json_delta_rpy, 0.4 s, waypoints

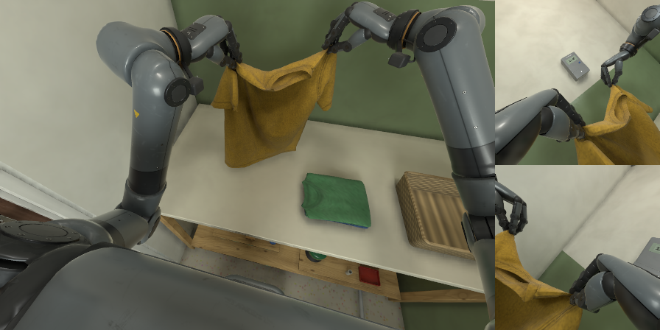R 679 -53 1261, 38 53 -76, 43 62 65, 0, tips 15 38 124, 24 50 125, 6 51 125, -13 48 121. L 547 158 1260, 61 -25 -76, -70 30 -65, 0, tips 15 -40 125, 24 -54 126, 6 -52 126, -13 -47 121. Base. Head 14 54. Camera 121 18 1475, 56 14 -81, 25 -97 0

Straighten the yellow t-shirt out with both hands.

{"right": {"position": {"x": 12.4, "y": -6.9, "z": 39.6}, "rotation": {"roll": 3.4, "pitch": -2.2, "yaw": -2.0}, "thumb": {"thumb_x": 5.7, "thumb_y": 31.9, "thumb_z": -14.5}, "index": {"index_x": -1.8, "index_y": -18.0, "index_z": -8.4}, "middle": {"middle_x": 0.0, "middle_y": -9.2, "middle_z": -4.5}, "ring": {"ring_x": -0.1, "ring_y": 0.6, "ring_z": -0.1}}, "left": {"position": {"x": 9.9, "y": -7.7, "z": 40.9}, "rotation": {"roll": -1.9, "pitch": -4.0, "yaw": 1.6}, "thumb": {"thumb_x": 5.9, "thumb_y": -34.8, "thumb_z": -15.6}, "index": {"index_x": -2.1, "index_y": 21.0, "index_z": -9.3}, "middle": {"middle_x": 0.0, "middle_y": 12.3, "middle_z": -6.4}, "ring": {"ring_x": -0.5, "ring_y": -0.6, "ring_z": 0.0}}, "base": {"forward": 0.4, "left": 0.0, "turn_left": 0.0}, "head": {"pan": -0.1, "tilt": -0.1}}
